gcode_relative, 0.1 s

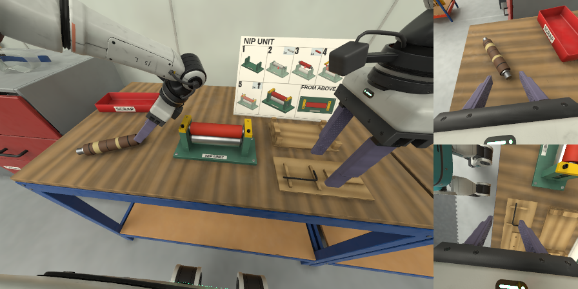R 350 -198 134, 0 0 -100, 100 -2 0, 70. L 494 283 64, -2 69 -72, 100 4 0, 72. Base. Head 6 46. Camera 150 8 374, 69 7 -72, 10 -100 0

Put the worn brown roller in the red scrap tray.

T2 G91 G1 X-4.0 Y13.5 Z1.6 A-0.2 B0.0 C3.9 S72.0
